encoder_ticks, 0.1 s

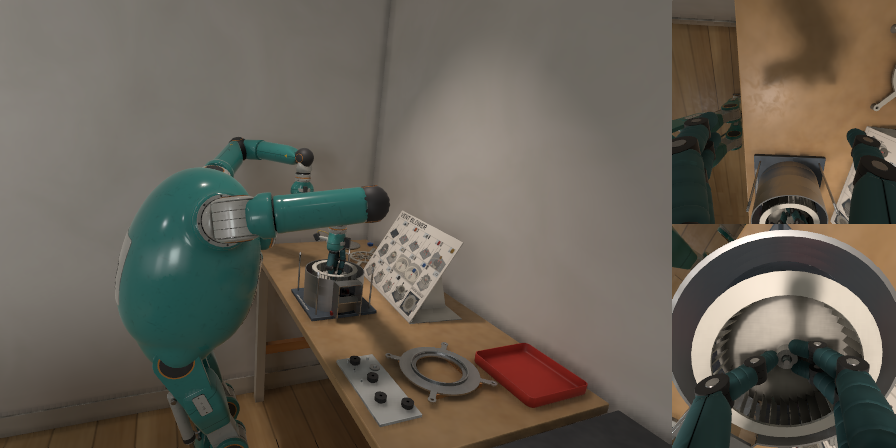R joints 107 38 -88 105 96 -75 42, 403 -3 105, 1 2 -100, 70 71 2, 10, tips 0 -14 144, 12 13 146, -12 14 146. L joints 100 92 -75 122 -73 89 52, 377 300 217, 0 1 -100, 100 -1 0, 126, tips 0 75 146, 12 -75 146, -12 -74 147. Torso joints 467. Base. Camera -115 -1180 615, 39 89 -25, 92 -38 8
3261,2485,1048,3240,3139,1196,2524,10,0,-14,144,12,13,146,-12,14,146,3188,3096,1196,3442,1217,3056,2644,126,0,75,146,12,-75,146,-12,-74,147,467,0,0,2048

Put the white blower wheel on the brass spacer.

3251,2480,1043,3236,3127,1203,2525,0,0,10,132,12,-6,137,-12,-5,138,3187,3096,1196,3442,1217,3055,2644,126,0,75,145,12,-74,146,-12,-74,146,467,0,0,2048
